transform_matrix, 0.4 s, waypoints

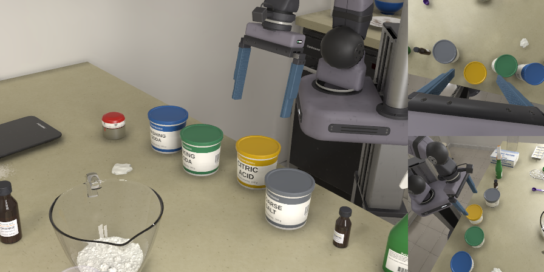R 262 246 1113, 13 16 -98, 77 -64 -1, 128. Camera 296 1424 1610, 7 -89 -45, -100 -9 2
matrix: 0.622 0.772 0.129 0.262 0.754 -0.636 0.165 0.246 0.209 -0.005 -0.978 1.113; gripper: 0.128

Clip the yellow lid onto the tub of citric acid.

done
